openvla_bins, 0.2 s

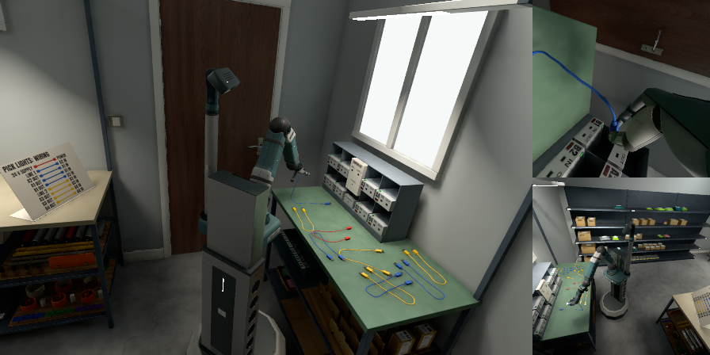R 257 -27 1848, 77 37 52, -40 -35 85, 4, tips 15 32 124, 17 57 126, 6 45 63. Base. Camera 918, 10 -91 -41

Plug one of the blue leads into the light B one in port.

142 146 155 124 129 140 0 128 128 128 128 129 129 128 128 128 128 128 128
